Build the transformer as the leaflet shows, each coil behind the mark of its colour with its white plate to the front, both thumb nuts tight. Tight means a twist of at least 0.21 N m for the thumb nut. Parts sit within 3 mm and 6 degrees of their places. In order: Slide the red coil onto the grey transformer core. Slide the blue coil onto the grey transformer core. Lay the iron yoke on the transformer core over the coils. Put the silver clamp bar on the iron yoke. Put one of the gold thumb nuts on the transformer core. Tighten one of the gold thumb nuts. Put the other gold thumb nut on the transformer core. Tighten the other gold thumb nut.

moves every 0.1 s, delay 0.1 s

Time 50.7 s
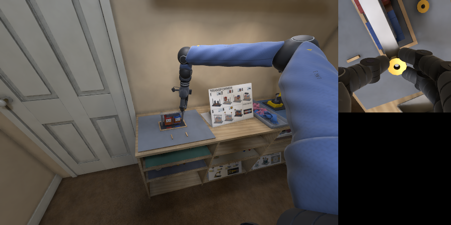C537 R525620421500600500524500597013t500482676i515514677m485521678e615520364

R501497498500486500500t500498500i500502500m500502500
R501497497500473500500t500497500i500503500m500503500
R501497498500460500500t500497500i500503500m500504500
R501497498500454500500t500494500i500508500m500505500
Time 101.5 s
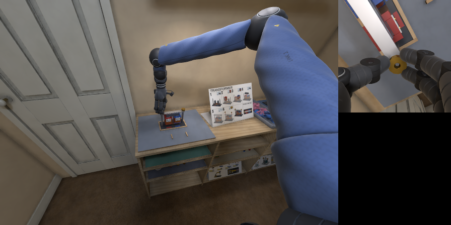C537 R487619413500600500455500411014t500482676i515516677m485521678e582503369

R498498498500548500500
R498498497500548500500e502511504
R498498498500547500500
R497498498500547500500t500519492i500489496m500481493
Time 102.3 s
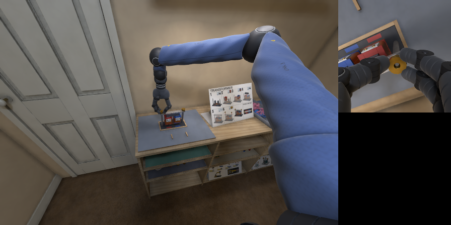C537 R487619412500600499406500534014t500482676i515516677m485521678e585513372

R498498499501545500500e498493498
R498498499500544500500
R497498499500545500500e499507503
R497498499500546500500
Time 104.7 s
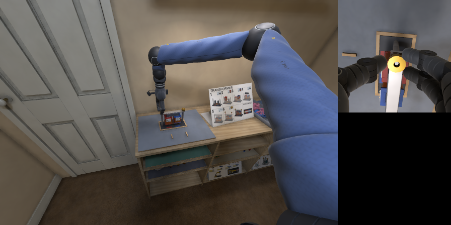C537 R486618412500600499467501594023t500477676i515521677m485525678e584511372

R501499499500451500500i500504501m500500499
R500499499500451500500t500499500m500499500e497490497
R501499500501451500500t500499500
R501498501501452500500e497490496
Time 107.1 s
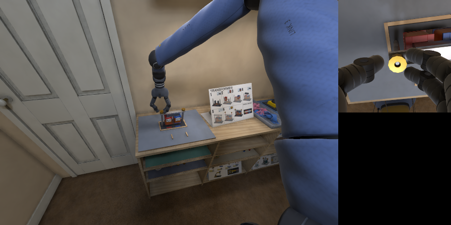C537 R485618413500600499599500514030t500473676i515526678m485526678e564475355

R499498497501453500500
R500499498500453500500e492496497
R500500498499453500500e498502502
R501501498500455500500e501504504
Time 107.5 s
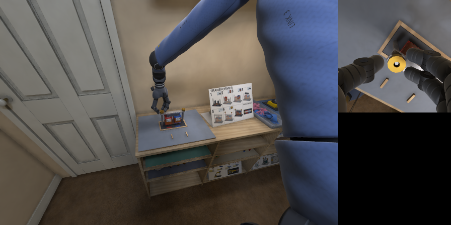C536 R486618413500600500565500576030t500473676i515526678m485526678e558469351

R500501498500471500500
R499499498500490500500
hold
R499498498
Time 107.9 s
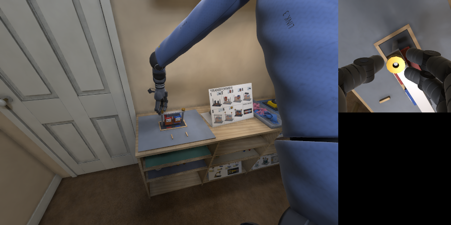C537 R486619412500600500534500594030t500473676i515526678m485526678e558469351

hold
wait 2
R499500499
hold
hold
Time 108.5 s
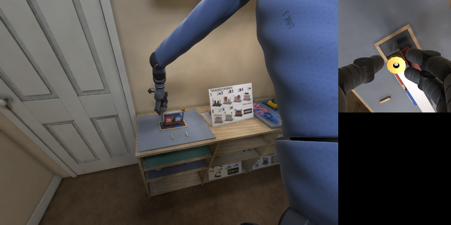C537 R486619412500600500535500594030t500473676i515526678m485526678e558469351

hold
R500498498500501500500t500504500i500495500m500496500e505507505
R500499497500502500500e509511508
R500499498500503500500t500504500i500495500m500496500e509512509
R498499499500507500500t500504500i500495500m500496500e511514510
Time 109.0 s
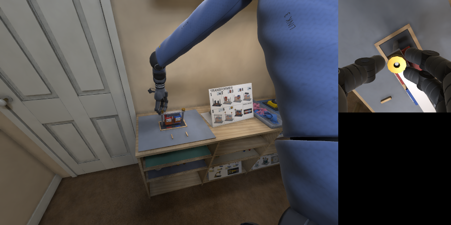C536 R486619412500600500536500593024t500476676i515523678m485523678e560471352

R498498500500524500500t500504500i500495500m500501500e515520514
R498499500500542500500t500504500m500501500
R499499500500550500500t500504498i500496498m500495498
R499499500500552499500t500513495i500490496m500486496
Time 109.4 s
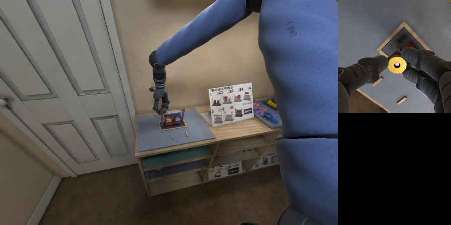C537 R486619412500600499566501575019t500479676i515518679m485523678e566477356

R500498500500551499500t500520490i500483493m500480493
R499499500500551500500t500521490e509518511
R500498500500551500500t500522490i500483493m500481493
R500498499500550500500i500485494
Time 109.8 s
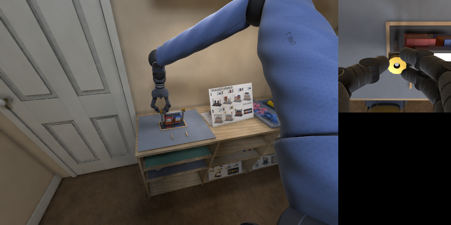C537 R486619413500600499600500507014t500481675i515516677m485521677e572485361

R500498499500550500500
R500498499500549499500e507517508
R500498499500549499500
R500498499500549500500
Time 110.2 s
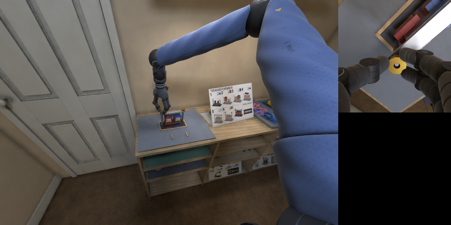C537 R486619413500600499577500436014t500481675i515515677m485521677e576492364

R500498499501549500500e508515506
R500498498500549500500
R500498498500550500500
R500498498500550500500e506515506
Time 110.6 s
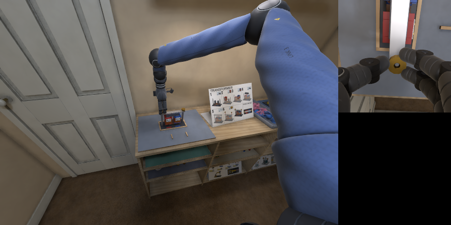C537 R487619414500600500513500401014t500481675i515515677m485521678e580498367

R500498498500549500500
R500498498500548499500
R499498498500547499500e503514505
R499498498501547500500
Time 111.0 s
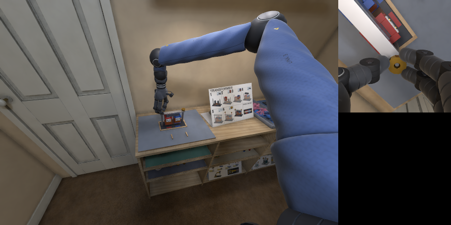C537 R487620413500600499443500418014t500482675i515516677m485521678e583505370

R499498498501547500500e504513504
R499498498500547500500
R499498498500548500500e502512504
R499498498500547500500
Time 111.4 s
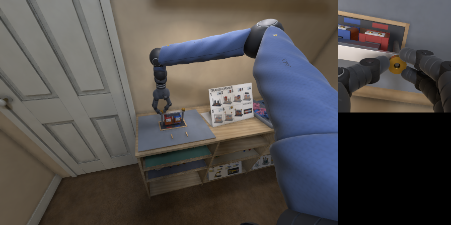C537 R487619412500600500403500475014t500482675i515516677m485521678e585510371

R498498499500547500500
R498498499500547500500e500511504
R498498499500547500500e498503502
R499498499500545499500e496494499
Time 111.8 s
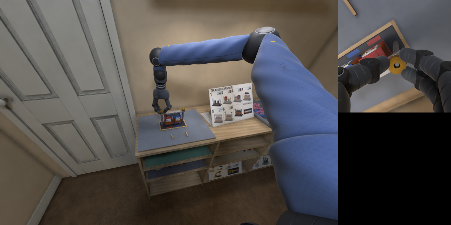C537 R487619412500600500411500545014t500482675i515516677m485521678e586514373

R499498499500544499500e497498500
R498498499500546500500
R499498500500546500500e501510503
R499498500500539500500
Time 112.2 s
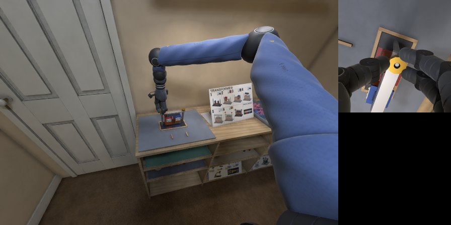C537 R486620412500600500460500592014t500482675i515515677m485521678e585515373

R500498499500522500500
R500498499
R500498499500501500500
hold
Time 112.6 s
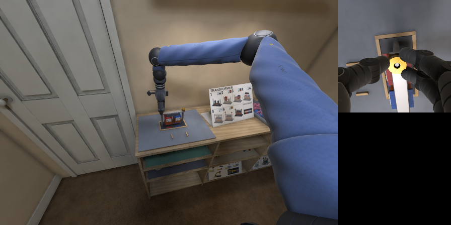C537 R486619412500600499495501600014t500482675i515516677m485521678e586516373

hold
R501497499500498499500t500513495i500491497m500488496e498495499
R501497499500496499500t500502499i500498499m500498499e497489497
R500496499500493500500t500499500i500501500m500501500e496486496
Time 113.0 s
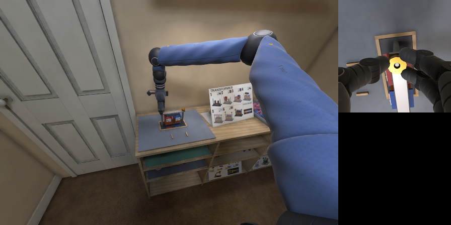C537 R486619411500600499495501600014t500481675i515516677m485521678e585516373

R500496499500486500500t500498500i500502500m500503500e499494498
R501496499500471500500t500497500i500503500m500503500
R501497499500458500500t500496500i500503500m500504500
R500497499501452500500i500502499m500503500e498491497
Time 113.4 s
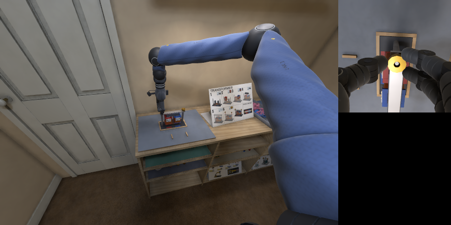C537 R486619412500600499463501593021t500478676i515520678m485524678e584511371

R500498499501451500500m500501500
R500499499500452500500i500501499m500499500e496490497
R501499500500451500500t500499500i500504500m500499500
R501498501500451500500
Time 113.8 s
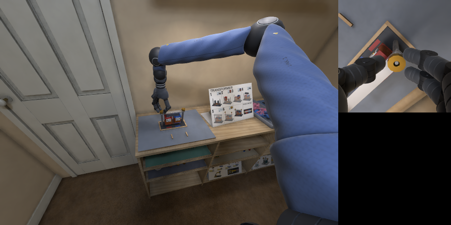C537 R487618412500600500414500552025t500475676i515521677m485526678e584507370

R500498500500452500500t500498500e495488496
R500498500500452500500
R499498500500451500500m500501500
R499499501500451500500e492489496
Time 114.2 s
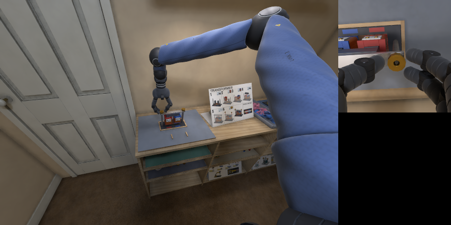C537 R487618413500600499402500481028t500474676i515525678m485525678e582501368

R499499501501451500500
R499498500501451500500
R498498500500451500500e491488496
R498499500500451500500
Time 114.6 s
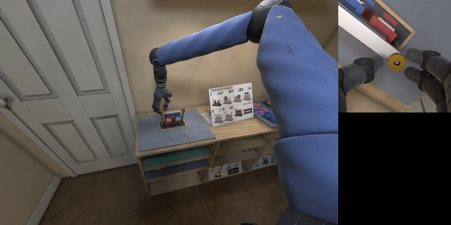C537 R487618413500600500441500419029t500473676i515525678m485526678e579495366

R498498500501452500500
R498498499500451500500e489487494
R498499499500450500500
R497498499501450500500e487486494
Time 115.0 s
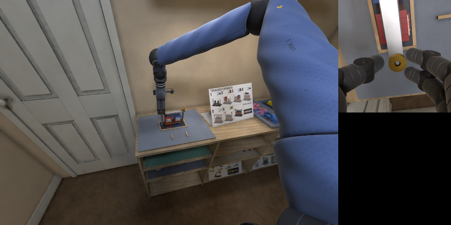C537 R486618414500600499521499402029t500473676i515525678m485526678e573487362

R498499498500449500500
R497498498500449500500e486486493
R498499498500449500500
R498498498500449500500e486485491
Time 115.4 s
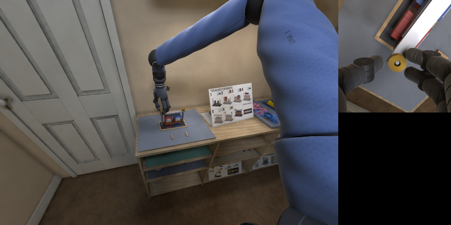C537 R486619414500600499577499437029t500473676i515525678m485526678e569482359

R498498497500450501500
R499498497500449501500
R500499497500449500500e484486491
R499498497501451500500
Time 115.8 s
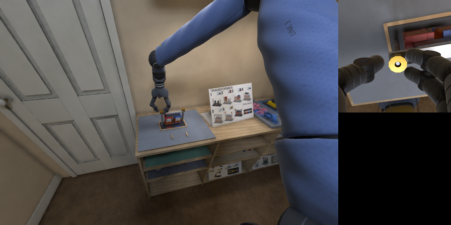C537 R485618413500600499600500509029t500473676i515525678m485526678e564475355

R499498497501452500500
R500499498500453500500e492496496
R500500498500454500500e498502501
R501501498500456500500e501504504
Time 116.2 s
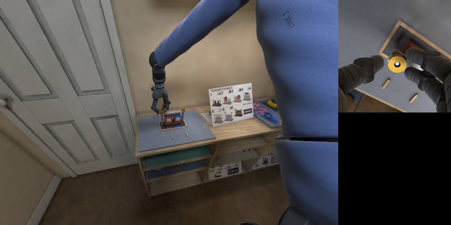C536 R485618413500600500568500573029t500473676i515525678m485526678e558469351

R500500498500473500500
hold
R499499498500499500500
hold
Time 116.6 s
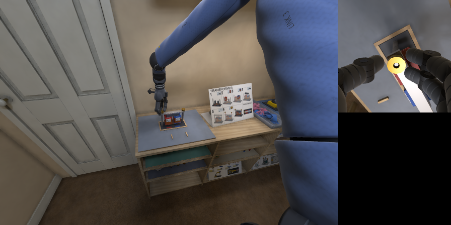C537 R486619412500600500532500595029t500473676i515525678m485526678e558469351

Rt500503500i500497500m500496500
R499499499500501500500t500509500i500496500e503508505
R499499498500502500500t500503500m500495500e507511508
R500499498500503500500t500504500i500496500m500499500e508511509
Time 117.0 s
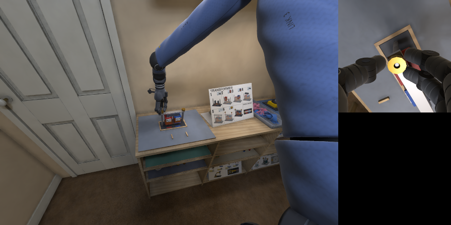C536 R486619412500600500533500594022t500478676i515523678m485523678e559470351

R499498499500507500500t500503501i500496501m500501500e511514511
R499499500500524500500e515521515
R498499500500542500500t500501500i500499500m500498500
R499499501500551500500t500508496i500494497m500490497
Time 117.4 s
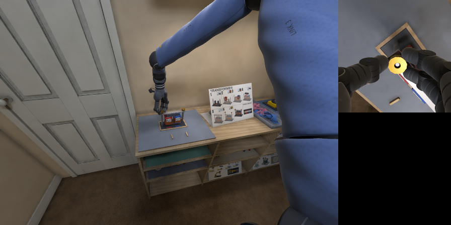C536 R486619412500600500556500583019t500480677i515519679m485524678e564475355

R499499501500552499500t500517491i500487494m500484494
R499499500500551499500t500521490i500485494m500482494
R499498500500551500500t500521490i500486494m500483494
R500498500500551500500t500521491i500485495m500482494e510518509
